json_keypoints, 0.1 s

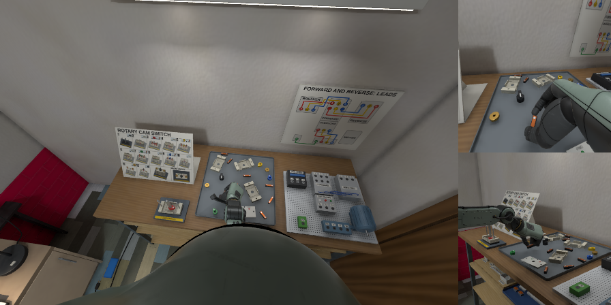R 528 132 34, 21 50 -84, 92 -39 0, 15, tips 19 32 148, 21 78 149, 8 54 76, -14 51 67. Base. Camera 103 15 953, 60 13 -79, 21 -98 0
{"arm": {"points": [502.8, 72.1, 135.0, 512.1, 138.9, 34.2, 544.5, 125.3, 34.3], "thumb": [19.4, 32.1, 148.0], "index": [20.6, 78.3, 148.9], "middle": [8.4, 54.3, 76.0], "ring": [-13.5, 51.4, 67.4]}, "base": [0.0, 0.0, 0.000]}

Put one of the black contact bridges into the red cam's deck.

{"arm": {"points": [497.9, 84.9, 151.2, 505.6, 152.4, 51.0, 536.0, 141.1, 50.9], "thumb": [20.4, 33.6, 148.0], "index": [20.5, 77.6, 148.8], "middle": [8.4, 53.8, 78.0], "ring": [-13.5, 50.9, 68.9]}}
